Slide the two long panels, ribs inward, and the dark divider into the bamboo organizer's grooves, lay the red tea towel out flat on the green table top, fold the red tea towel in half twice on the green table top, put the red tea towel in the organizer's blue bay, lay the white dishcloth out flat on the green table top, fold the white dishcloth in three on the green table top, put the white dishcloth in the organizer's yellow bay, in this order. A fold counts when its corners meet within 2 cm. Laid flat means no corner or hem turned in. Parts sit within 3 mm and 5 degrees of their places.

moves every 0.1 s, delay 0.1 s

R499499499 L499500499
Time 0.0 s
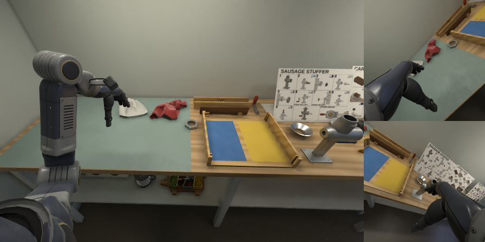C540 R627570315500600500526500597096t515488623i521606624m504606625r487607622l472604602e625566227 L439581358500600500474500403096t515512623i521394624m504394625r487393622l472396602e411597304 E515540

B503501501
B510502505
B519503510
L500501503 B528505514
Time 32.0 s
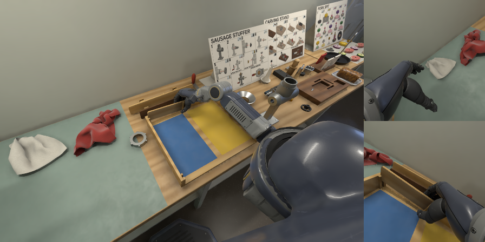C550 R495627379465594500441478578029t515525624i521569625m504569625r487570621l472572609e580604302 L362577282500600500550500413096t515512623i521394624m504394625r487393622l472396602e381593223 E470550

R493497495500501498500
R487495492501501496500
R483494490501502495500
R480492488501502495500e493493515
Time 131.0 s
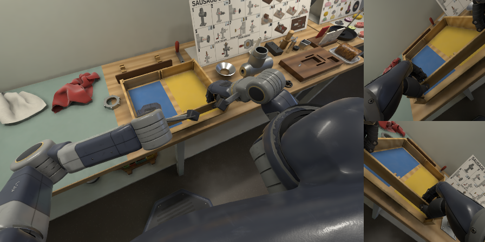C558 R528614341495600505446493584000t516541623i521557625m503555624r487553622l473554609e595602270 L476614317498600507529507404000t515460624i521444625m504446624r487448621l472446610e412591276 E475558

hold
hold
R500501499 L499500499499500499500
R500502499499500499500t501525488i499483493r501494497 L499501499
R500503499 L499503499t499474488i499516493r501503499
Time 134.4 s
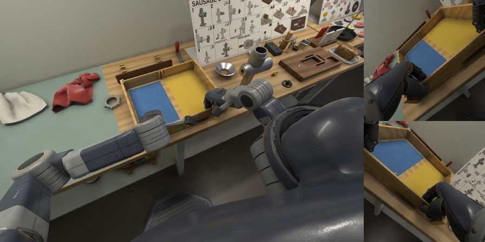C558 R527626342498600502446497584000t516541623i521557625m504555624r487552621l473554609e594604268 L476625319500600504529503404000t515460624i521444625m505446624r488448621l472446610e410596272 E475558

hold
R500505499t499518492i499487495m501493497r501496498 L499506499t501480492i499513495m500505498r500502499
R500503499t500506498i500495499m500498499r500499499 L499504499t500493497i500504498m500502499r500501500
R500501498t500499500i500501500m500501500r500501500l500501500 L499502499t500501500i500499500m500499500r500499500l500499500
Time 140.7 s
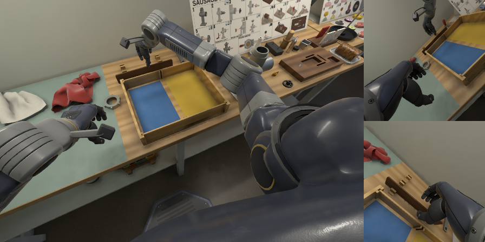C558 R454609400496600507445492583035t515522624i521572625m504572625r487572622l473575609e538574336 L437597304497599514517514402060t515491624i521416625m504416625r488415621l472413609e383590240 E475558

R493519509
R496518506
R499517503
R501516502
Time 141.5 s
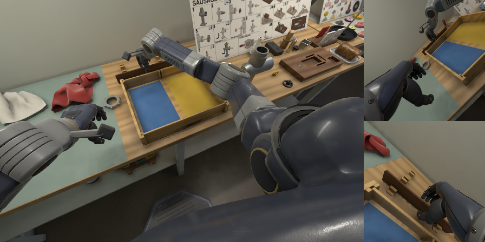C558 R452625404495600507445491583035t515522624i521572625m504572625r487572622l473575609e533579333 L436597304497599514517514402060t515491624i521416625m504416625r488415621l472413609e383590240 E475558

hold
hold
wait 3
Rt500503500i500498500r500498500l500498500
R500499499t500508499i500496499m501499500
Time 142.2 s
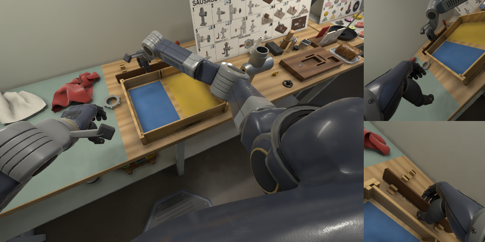C558 R452625404495600507445491583033t515523624i521571625m504572625r487571622l473574609e533579333 L436597304497599514517514402060t515491624i521416625m504416625r488415621l472413609e383590240 E475558

Rt500505500i500495500m500495500r500494500l500495500
Rt500504500i500495500r500494500l500495500
Rt500503500m500495500r500494500l500495500
Rt500501500m500498500l500496500
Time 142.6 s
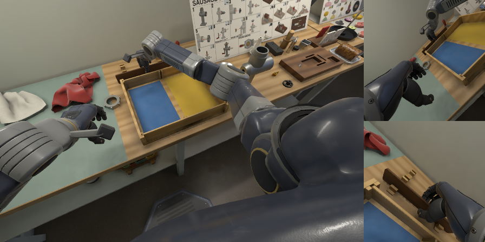C558 R451625404495600507445491583023t515528624i521566625m504567625r487565622l473569609e533579333 L436597304497599514517514402060t515491624i521416625m504416625r488415621l472413609e383590240 E475558

Rt500509498i500495499m500498500
Rt500501500i500498500m500498500
Rt500506498i500497499
Rt500497501i500501500
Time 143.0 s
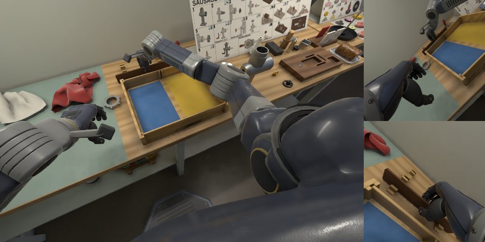C558 R452625404495600507445491583014t515534623i521562625m504564625r487563622l473566609e533579333 L436597304497599514517514402060t515491624i521416625m504416625r488415621l472413609e383590240 E475558

R500499500t500504499i500497499m500499499r500496500l500495500
Rt500498501i500500501m500497500l500497500
R500499500t500502501i500498501m500496501r500495500l500495500
Ri500498501l500496500
Rt500503500i500495500m500495500
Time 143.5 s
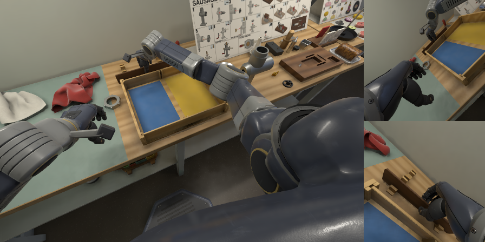C558 R451625405495600507445491583011t515534624i521560626m504560626r487558622l473561609e533579333 L437597304497599514517514402060t515491624i521416625m504416625r488415621l472413609e383590240 E475558

Rt500506498i500496499m500497499
Rt501517494i499491497m500494498
Rt500502500i500498500m500499500r500497500l500498500
Rt500504499i500495499m500498500r500494500l500495500
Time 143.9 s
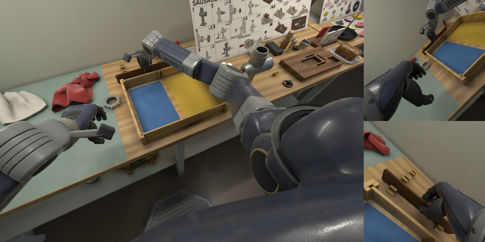C558 R451625405495600507445491583002t515540623i521557625m504556625r487558622l473559609e532579333 L436597304497599514517514402060t515491624i521416625m504416625r488415621l472413609e383590240 E475558

Rt501510497i500491497m501497499
Rt502520491i499487494m501495497
Rt503526487i499484492m500494496
Rt503526487i499484493m500494497r501498499
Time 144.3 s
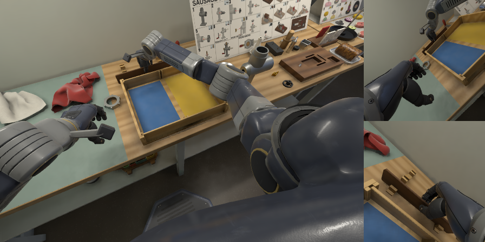C558 R451625405495600507445491583001t516540623i521556625m504555624r487553622l473554609e532579333 L436597304497599514517514402060t515491624i521416625m504416625r488415621l472413609e383590240 E475558

Ri498482493m500493497r501494497l500499500
Rr501493497
Ri499481492m501492497
hold
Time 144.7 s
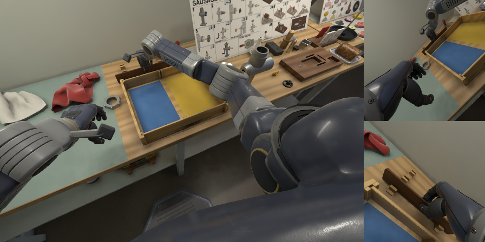C558 R451625405495600507445491583000t516541623i517556625m504555624r487552622l473553609e533579333 L437597304497599514517514402060t515491624i521416625m504416625r488415621l472413609e383590240 E475558

hold
R501497499i498483492r501496498
R501494499
R501490499
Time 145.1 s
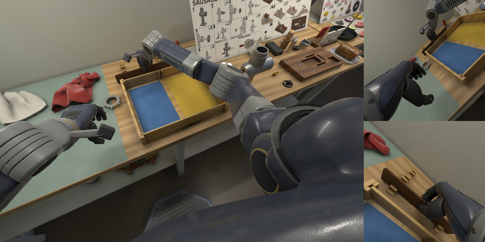C558 R451625405495600507445491583000t518540623i521556625m505554625r487552622l473553609e533579333 L437597304497599514517514402060t515491624i521416625m504416625r488415621l472413609e383590240 E475558

R501486498
R501482498t500525488m500494497e500489503
R502479497
R503477496
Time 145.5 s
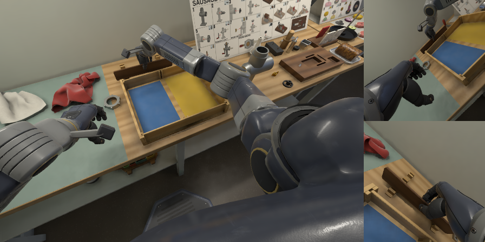C558 R452618404495600508445491583000t517541623i520556625m505554625r487551621l473553609e534576334 L437597304497599514517514402060t515491624i521416625m504416625r488415621l472413609e383590239 E475558

R503475495
R504475493
R506478492t499525488i500481492
R508484491500494500500
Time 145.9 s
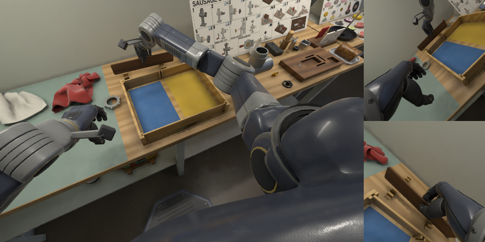C558 R453608402495600508445491583000t517541623i521556625m505554625r487551621l473553609e537573336 L437597304497599514517514402060t515491624i521416625m504416625r488415621l472413609e383590239 E475558

R509490489499488500500
R512494487499485499500i496483492r501496498e517501500
R513496487500484499500
R512497487500485500500
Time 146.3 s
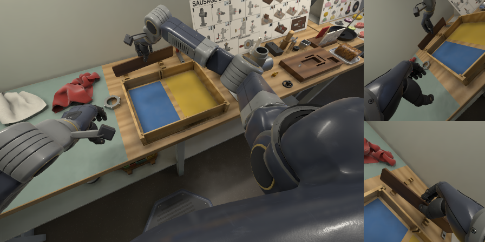C558 R457604398495600506431492572000t517540623i520556625m505554625r487551621l473553609e544573335 L436597304497599514517514402060t515491624i521416625m504416625r488415621l472413609e383590240 E475558

R512497487499485500500t500525488i501481491
R512497487499485500500
R512497487500484500500i504479491m500494497r500499500
R512497487500484500500
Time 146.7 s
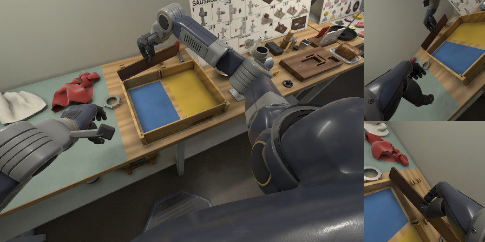C558 R462604392494600505416492554000t516541623i516556625m504554624r488549621l473553609e550576334 L436597304497599514517514402060t515491624i521416625m504416625r488415621l472413609e383590240 E475558

R513497487499485500500
R513497487499485499500
R512498487500485499500e507499499
R512499487500485500500
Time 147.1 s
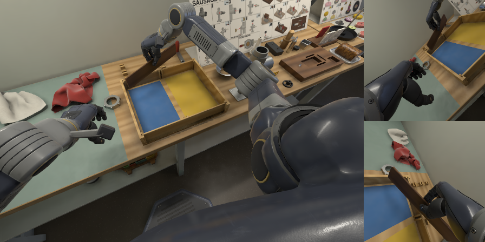C558 R467603387493600503406493533000t515541623i516556625m504554624r488550621l473553609e554577333 L436597304497599514517514402060t515491624i521416625m504416625r488415621l472413609e383590240 E475558

R513499486499485500500t499524488i503479490r500499500
R513500486499485500500
R511501486500484499500
R511502485500484499500i497485493r501497498
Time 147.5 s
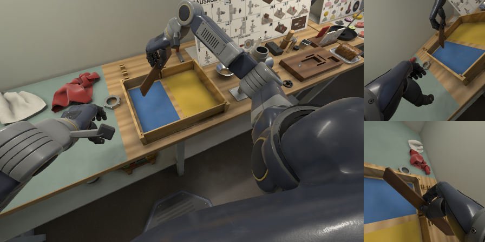C558 R473603381493600501401493510000t516539623i523555625m504554625r487553623l473553609e556579332 L436597304497599514517514402060t515491624i521416625m504416625r488415621l472413609e383590240 E475558

R511502485500485500500t499526487i496487494
R510502485500485500500
R510502485499485499500t500525488i499483492r501495498e502498500
R511502485499485499500
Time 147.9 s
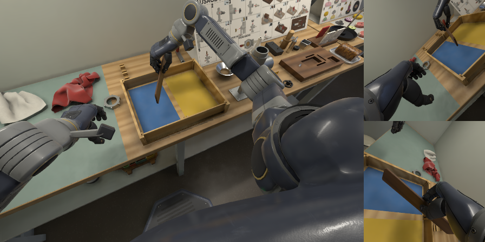C558 R478604374494600499402494483000t515540623i519556625m504554625r487552622l473553609e558579331 L436597304497599514517514402060t515491624i521416625m504416625r488415621l472413609e383590240 E475558

R511501485500485499500i500481492
R511502484500485499500i502479491r500497499
R511502485500485500500i503478490r500498499
R511502486500485500500
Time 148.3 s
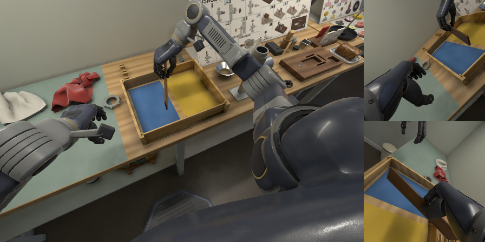C558 R482605369495600498407495464000t514540623i520556625m504554625r487551622l473553609e559580331 L436597304497599514517514402060t515491624i521416625m504416625r488415621l472413609e383590240 E475558

R511502487500486499500i498485493
R507502489500490499500t500526488i497487494r501495498l500498499
R504501493500494500500
R502500497499497500500t501526488i499484492m500494497
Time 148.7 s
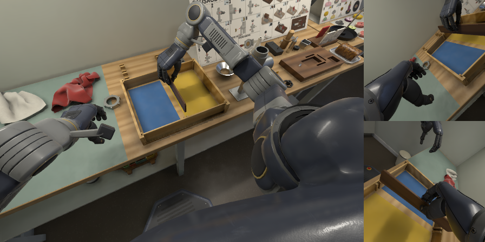C558 R486606364496600498415495447000t514540623i521556625m504554625r487552622l473552609e559580330 L436597304497599514517514402060t515491624i521416625m504416625r488415621l472413609e383590240 E475558

hold
hold
hold
R500501499
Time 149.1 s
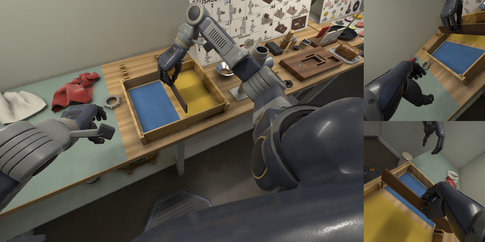C558 R486606364496600497416494446000t515540623i522555625m503554624r487552622l473552608e559580331 L436597304497599514517514402060t515491624i521416625m504416625r488415621l472413609e383590240 E475558

R501502499500500501500
R501504499
R501504499500500501500
R501504499500500502500e502500499
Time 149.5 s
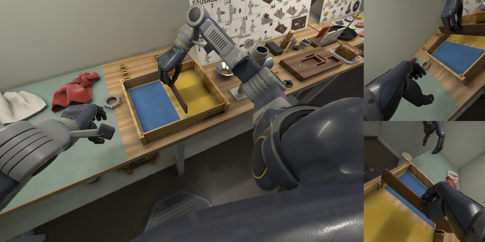C558 R486608364494600496416493446000t515540623i522555625m503554624r487552622l473552608e559582330 L436597304497599514517514402060t515491624i521416625m504416625r488415621l472413609e383590240 E475558

R501503499499500502500
R502503498
R501502498500500501500
R501501499500500501500
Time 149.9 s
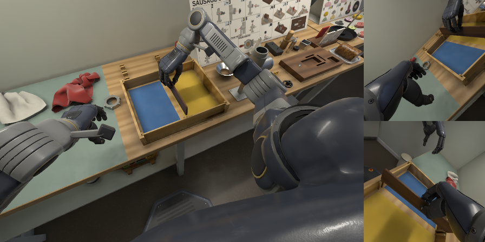C558 R487610364493600495416491446000t515540623i522555625m503554624r487552622l473552608e560583329 L436597304497599514517514402060t515491624i521416625m504416625r488415621l472413609e383590240 E475558

hold
hold
R500499499
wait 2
R500499499500501500500
R499500499500502500500t502525488m501495498l501500500
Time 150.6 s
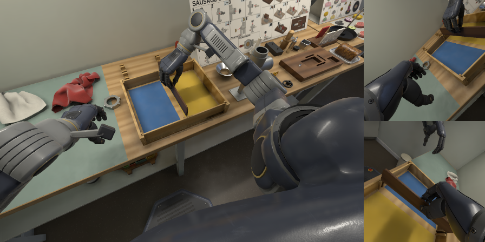C558 R487610364492600495416490446000t515540623i522555625m503554624r487552622l473552608e560583329 L436597304497599514517514402060t515491624i521416625m504416625r488415621l472413609e383590240 E475558

hold
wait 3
R501499499
hold
R501500499
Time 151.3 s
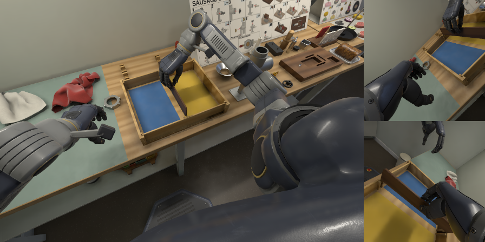C558 R486611364492600495416490447000t515540623i522555625m504554625r487552622l473552609e560583329 L436597304497599514517514402060t515491624i521416625m504416625r488415621l472413609e383590240 E475558

R501500499
hold
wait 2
R500500498
R500501498
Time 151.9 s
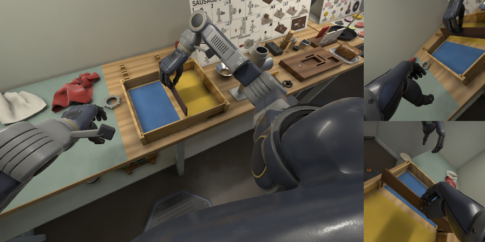C558 R487611364492600495416490447000t515540623i522555625m504554625r487552622l473552609e560583329 L436597304497599514517514402060t515491624i521416625m504416625r488415621l472413609e383590240 E475558

hold
R501501499
R501502499
R500502499
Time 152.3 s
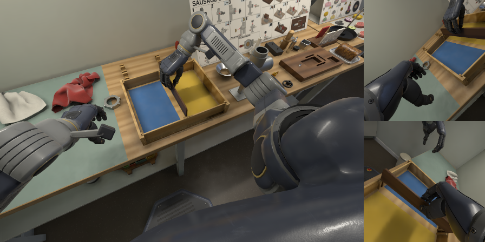C558 R487612364492600495416490447000t515540623i522555625m504554625r487552622l473552609e561584328 L436597304497599514517514402060t515491624i521416625m504416625r488415621l472413609e383590240 E475558

R500501499
R499501499
hold
R500500499
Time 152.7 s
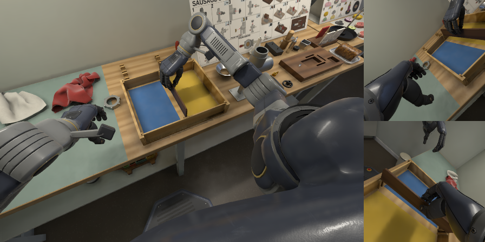C558 R487613364492600495416490447000t515540623i522555625m504554625r487552622l473552609e560584328 L436597304497599514517514402060t515491624i521416625m504416625r488415621l472413609e383590240 E475558

hold
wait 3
R500500499t503525488i497483492m500494497l499500500
R500502498
R500503498
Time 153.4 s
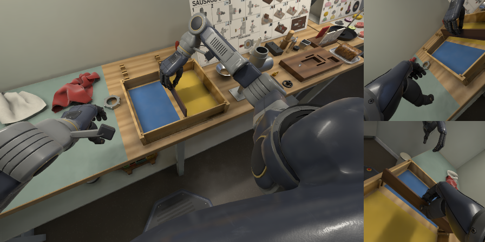C558 R486614364492600495416490447000t515540623i517555624m504554625r487552622l473552609e560585328 L436597304497599514517514402060t515491624i521416625m504416625r488415621l472413609e383590240 E475558

R501503499i503482492
R501503499500501500500
R500503499
R501503498t501525488i498484492m501495497
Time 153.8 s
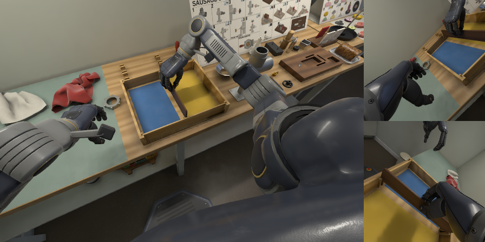C558 R487615364492600495415490448000t517539623i523555625m504554625r487552622l472552609e560585328 L436597304497599514517514402060t515491624i521416625m504416625r488415621l472413609e383590240 E475558

R501503498
R501503498
R500502498i501482492
hold
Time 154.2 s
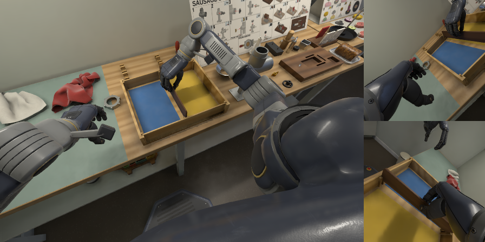C558 R487617364492600495415490448000t515540623i517555624m504554624r487552622l472552609e560586327 L436597304497599514517514402060t515491624i521416625m504416625r488415621l472413609e383590240 E475558

R500500499
hold
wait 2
R500501499
R500502499
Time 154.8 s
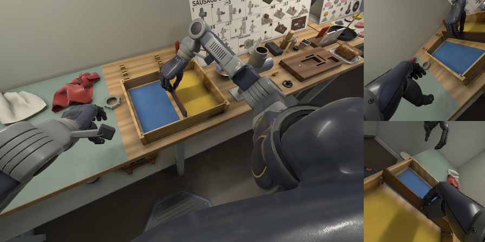C558 R487617364492600495415490448000t515540623i517555624m504554624r487552622l472552609e560586327 L436597304497599514517514402060t515491624i521416625m504416625r488415621l472413609e383590240 E475558

R500504499
R500506499
R500507499
R500507499
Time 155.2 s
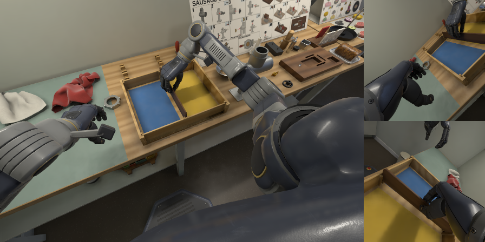C558 R487620364492600495415490448000t515540623i517555624m504554624r487552622l472552609e560588327 L436597304497599514517514402060t515491624i521416625m504416625r488415621l472413609e383590240 E475558

R500507499
R500507498t501525489i503481492
R500506498
R500505499
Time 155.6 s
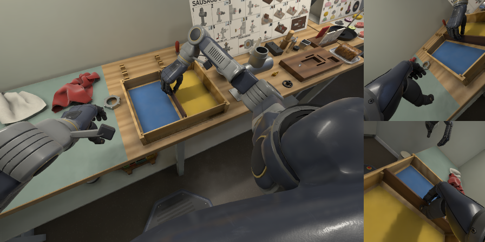C558 R486623363492600495415490448000t515539623i518555625m504554624r487552622l472552609e560589326 L436597304497599514517514402060t515491624i521416625m504416625r488415621l472413609e383590240 E475558

R500505499
R500504499t501525488i501483492m500495498
R500504499
R500505499i502482491r501496498
